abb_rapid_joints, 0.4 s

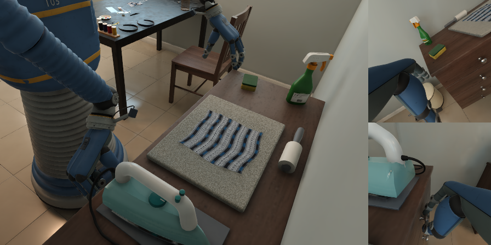R joints 95 13 33 97 63 75 24, 678 -309 48, 49 -5 -87, -10 -99 0, 13, tips 26 40 199, 45 87 200, 11 70 105, -19 66 93. L joints 135 41 -11 109 -27 15 -16, 615 558 168, 0 0 -100, -100 0 0, 154, tips 26 17 196, 37 -167 198, 7 -168 200, -22 -169 194. Torso joints 310. Camera 1049 -558 730, -36 66 -65, 84 54 8
T_ROB_R: MoveAbsJ [95.3,13.2,32.8,96.9,63.1,75.4,23.5], vmax, fine, tool0;
T_ROB_R: g_MoveTo 12.7;
T_ROB_R: Set_thumb [25.8,39.7,198.9];
T_ROB_R: Set_index [44.7,86.6,200.4];
T_ROB_R: Set_middle [10.9,70.0,105.2];
T_ROB_R: Set_ring [-18.7,66.2,93.3];
T_ROB_L: MoveAbsJ [134.5,41.4,-11.3,108.6,-26.7,14.5,-16.2], vmax, fine, tool0;
T_ROB_L: g_MoveTo 153.6;
T_ROB_L: Set_thumb [26.4,17.3,196.4];
T_ROB_L: Set_index [37.1,-167.0,198.5];
T_ROB_L: Set_middle [7.0,-167.7,199.6];
T_ROB_L: Set_ring [-22.1,-168.6,193.7];
Set_torso [309.8];

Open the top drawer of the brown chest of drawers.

T_ROB_R: MoveAbsJ [96.4,13.3,31.5,100.6,58.0,76.0,27.0], vmax, fine, tool0;
T_ROB_R: g_MoveTo 0.1;
T_ROB_R: Set_thumb [29.1,76.2,188.1];
T_ROB_R: Set_index [35.7,57.8,186.6];
T_ROB_R: Set_middle [10.9,72.3,100.7];
T_ROB_R: Set_ring [-18.7,68.2,90.3];
T_ROB_L: MoveAbsJ [134.7,41.5,-11.5,108.8,-26.8,14.7,-16.3], vmax, fine, tool0;
